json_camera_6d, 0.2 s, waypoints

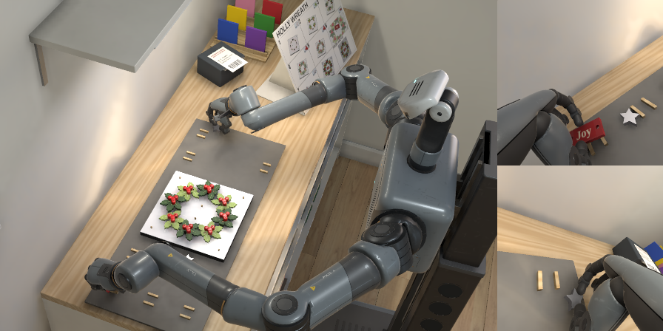R -93 -121 2111, -7 68 73, -51 -66 56, 5, tips 17 30 107, 25 59 109, 6 44 67, -13 41 59. L -342 291 1661, -4 55 83, 91 37 -20, 11, tips 17 -26 108, 26 -65 110, 6 -44 63, -14 -42 57. Base. Camera 1486, 7 -68 -73
{"right": {"position": [-0.093, -0.121, 2.111], "rotation": [-0.857, 0.337, -0.391, -0.511, -0.656, 0.555], "gripper": 0.005, "thumb": [0.017, 0.030, 0.107], "index": [0.025, 0.059, 0.109], "middle": [0.006, 0.044, 0.067], "ring": [-0.013, 0.041, 0.059]}, "left": {"position": [-0.342, 0.291, 1.661], "rotation": [0.420, -0.746, 0.517, 0.907, 0.372, -0.200], "gripper": 0.011, "thumb": [0.017, -0.026, 0.108], "index": [0.026, -0.065, 0.110], "middle": [0.006, -0.044, 0.063], "ring": [-0.014, -0.042, 0.057]}, "base": [0.000, 0.000, 0.000]}

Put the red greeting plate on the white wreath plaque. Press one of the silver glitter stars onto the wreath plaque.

{"right": {"position": [-0.093, -0.120, 2.112], "rotation": [-0.856, 0.337, -0.391, -0.512, -0.655, 0.556], "gripper": 0.000, "thumb": [0.018, 0.033, 0.106], "index": [0.025, 0.056, 0.108], "middle": [0.006, 0.044, 0.067], "ring": [-0.013, 0.041, 0.059]}, "left": {"position": [-0.310, 0.254, 1.673], "rotation": [0.375, -0.746, 0.551, 0.926, 0.321, -0.196], "gripper": 0.000, "thumb": [0.017, -0.032, 0.106], "index": [0.025, -0.058, 0.107], "middle": [0.006, -0.044, 0.063], "ring": [-0.013, -0.042, 0.056]}, "base": [0.000, 0.000, 0.000]}
